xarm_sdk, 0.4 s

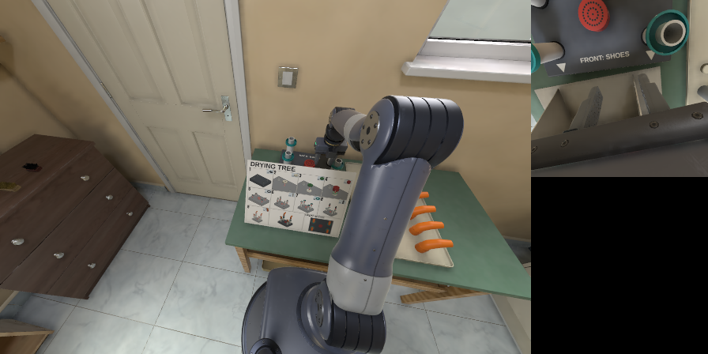R 583 10 225, 11 1 -99, 9 -100 0, 52. Base. Head 10 51. Camera 17 166 769, 63 11 -77, 17 -99 0
arm.set_servo_cartesian([582.7, 9.7, 225.2, -180.0, -6.5, 5.2])
arm.set_gripper_position(400)
base.move(0.0, 0.0, 0.0)
head.move(9.7, 50.6)

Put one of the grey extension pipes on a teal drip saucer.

arm.set_servo_cartesian([588.8, -22.8, 225.1, -179.9, -8.1, 6.2])
